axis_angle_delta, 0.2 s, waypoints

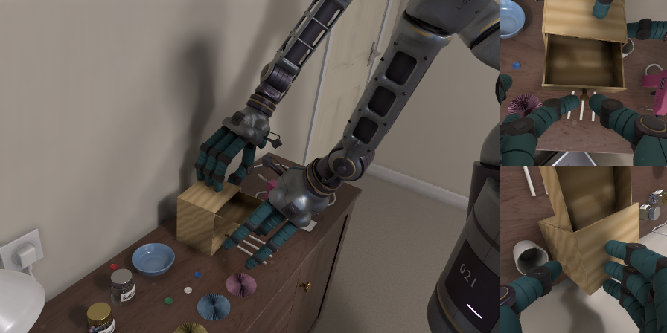R 649 -496 151, 47 35 -81, 66 48 59, 69, tips 0 -51 231, 37 46 234, 0 46 234, -37 47 235. L 555 -323 140, 32 -48 -82, -61 -76 21, 15, tips 0 24 232, 37 -125 232, 0 -20 235, -37 -125 232. Camera 823 487 799, -22 -83 -51, -98 19 10

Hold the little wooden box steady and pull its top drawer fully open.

right position: -0.4 -0.1 0.9; rotation: -0.35 0.94 0.02 1.1; gripper: 6.6; thumb: 0.0 0.0 0.0; index: 0.0 0.0 0.0; middle: 0.0 -0.2 0.0; ring: 0.0 -0.5 -0.1
left position: -0.5 1.0 1.2; rotation: 0.24 0.34 0.91 0.2; gripper: 3.1; thumb: 0.0 0.8 0.0; index: 0.0 -2.0 -1.1; middle: 0.0 -0.9 0.0; ring: 0.0 -2.0 -1.1
